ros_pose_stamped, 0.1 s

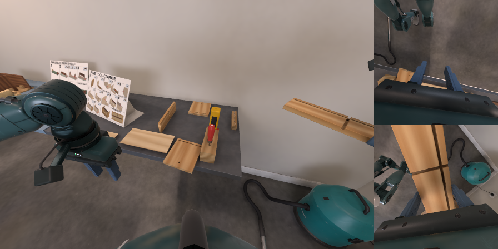R 354 -432 350, 0 0 -100, 64 -77 0, 75. L 299 219 240, 0 1 -100, 17 99 1, 45. Base. Head 2 39. Camera 115 2 557, 78 3 -63, 4 -100 0
right_pose: {position: {x: 0.3542, y: -0.4316, z: 0.3504}, orientation: {x: -0.941, y: -0.338, z: -0.002, w: 0.001}}
right_gripper: {position: 0.0746}
left_pose: {position: {x: 0.2990, y: 0.2194, z: 0.2400}, orientation: {x: 0.085, y: 0.996, z: 0.003, w: 0.002}}
left_gripper: {position: 0.0447}
base: {forward: 0.0000, left: 0.0000, turn_left: 0.000}
head: {pan: 0.035, tilt: 0.677}

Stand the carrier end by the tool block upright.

right_pose: {position: {x: 0.3542, y: -0.4310, z: 0.3511}, orientation: {x: -0.941, y: -0.338, z: -0.003, w: 0.001}}
right_gripper: {position: 0.0646}
left_pose: {position: {x: 0.2992, y: 0.2198, z: 0.2398}, orientation: {x: 0.085, y: 0.996, z: 0.002, w: 0.002}}
base: {forward: -0.0140, left: -0.0166, turn_left: -0.020}
